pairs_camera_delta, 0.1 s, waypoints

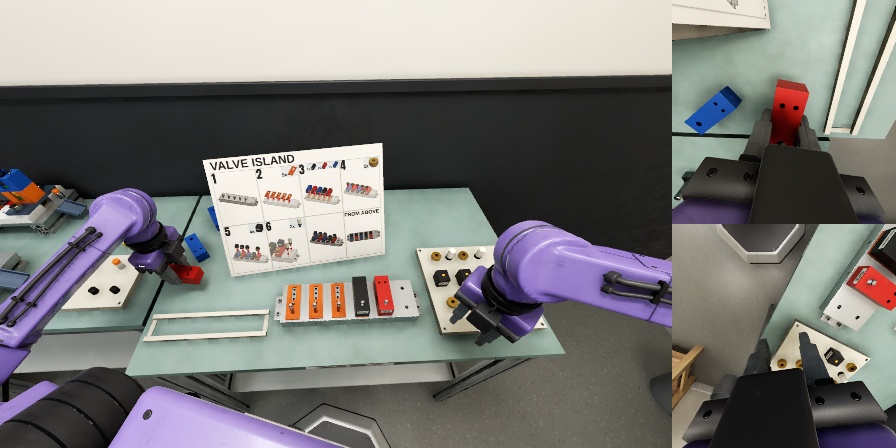R 235 179 451, 0 66 75, -66 -56 50, 39. L -376 117 616, 0 66 75, -11 75 -66, 32. Base. Head 14 49. Camera 606, 0 -66 -75

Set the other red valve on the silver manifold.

R: position x=+0 y=+0 z=+0 rotation rx=+0.2 ry=+0.1 rz=+0.5 | L: position x=+21 y=-5 z=-20 rotation rx=+0.0 ry=-7.2 rz=-8.1 grip=-8 | base forward=+0 left=+0 turn_left=+0.0 | head pan=-0.2 tilt=+0.0
